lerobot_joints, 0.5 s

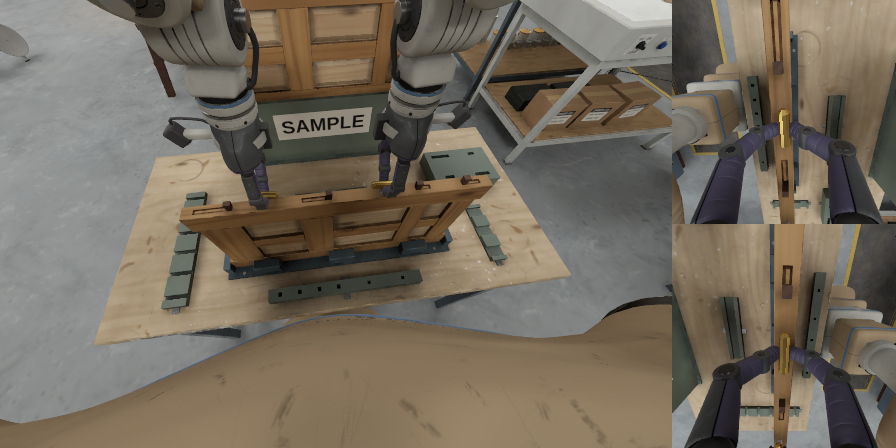R joints 131 15 -112 113 -64 31 9, 348 -135 292, -1 2 -100, -100 0 1, 7, tips 0 -11 145, 0 12 146. L joints 130 3 -110 102 -66 36 8, 350 82 294, -3 4 -100, 100 -1 -3, 7, tips 0 12 145, 0 -11 146. Torso joints 518. Base. Camera 104 -12 610, 48 -6 -88, -13 -99 0
{"right_j1.pos": 131.1, "right_j2.pos": 15.1, "right_j3.pos": -111.5, "right_j4.pos": 113.3, "right_j5.pos": -63.7, "right_j6.pos": 31.2, "right_j7.pos": 8.7, "right_grip.pos": 5, "right_thumb_x.pos": 0.0, "right_thumb_y.pos": -11.4, "right_thumb_z.pos": 144.9, "right_index_x.pos": 0.0, "right_index_y.pos": 11.9, "right_index_z.pos": 146.0, "left_j1.pos": 129.8, "left_j2.pos": 2.8, "left_j3.pos": -110.0, "left_j4.pos": 101.9, "left_j5.pos": -66.5, "left_j6.pos": 35.6, "left_j7.pos": 8.5, "left_grip.pos": 5, "left_thumb_x.pos": 0.0, "left_thumb_y.pos": 12.2, "left_thumb_z.pos": 144.8, "left_index_x.pos": 0.0, "left_index_y.pos": -10.9, "left_index_z.pos": 145.8, "t1.pos": 518.3, "forward.pos": 0.0, "left.pos": 0.0, "turn_left.pos": 0.0}

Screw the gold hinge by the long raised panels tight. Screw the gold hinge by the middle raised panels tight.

{"right_j1.pos": 133.3, "right_j2.pos": 9.4, "right_j3.pos": -110.7, "right_j4.pos": 114.6, "right_j5.pos": -66.3, "right_j6.pos": 29.4, "right_j7.pos": 11.8, "right_grip.pos": 0, "right_thumb_x.pos": 0.0, "right_thumb_y.pos": 13.3, "right_thumb_z.pos": 130.7, "right_index_x.pos": 0.0, "right_index_y.pos": -24.6, "right_index_z.pos": 121.6, "left_j1.pos": 129.1, "left_j2.pos": 16.5, "left_j3.pos": -104.9, "left_j4.pos": 122.5, "left_j5.pos": -60.4, "left_j6.pos": 17.3, "left_j7.pos": 18.9, "left_grip.pos": 0, "left_thumb_x.pos": 0.0, "left_thumb_y.pos": -12.2, "left_thumb_z.pos": 131.6, "left_index_x.pos": 0.0, "left_index_y.pos": 24.6, "left_index_z.pos": 122.5, "t1.pos": 518.3, "forward.pos": 0.0, "left.pos": -0.1, "turn_left.pos": 0.0}
